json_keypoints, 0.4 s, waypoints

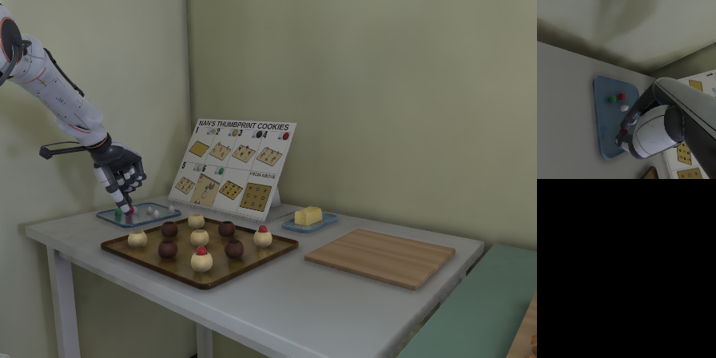R 633 401 47, 20 -24 -95, 78 63 0, 1, tips 21 51 177, 23 82 178, 9 64 89, -15 60 80, -31 59 73. Base. Camera -85 -568 343, 81 56 -19, 57 -82 -1
{"arm": {"points": [609.9, 430.0, 161.4, 625.2, 394.4, 47.3, 641.5, 407.6, 47.3], "thumb": [21.4, 50.5, 176.6], "index": [23.0, 81.8, 178.0], "middle": [9.3, 63.8, 89.3], "ring": [-14.6, 60.5, 79.8], "little": [-31.2, 59.1, 72.7]}, "base": [0.0, 0.0, 0.000]}

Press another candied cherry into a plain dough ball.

{"arm": {"points": [587.5, 459.0, 140.8, 624.1, 397.2, 44.2, 639.7, 409.8, 44.1], "thumb": [23.4, 62.5, 173.6], "index": [24.6, 71.2, 174.7], "middle": [9.2, 63.8, 89.1], "ring": [-14.7, 61.2, 79.2], "little": [-30.4, 58.9, 73.2]}, "base": [0.2, 0.2, 0.000]}
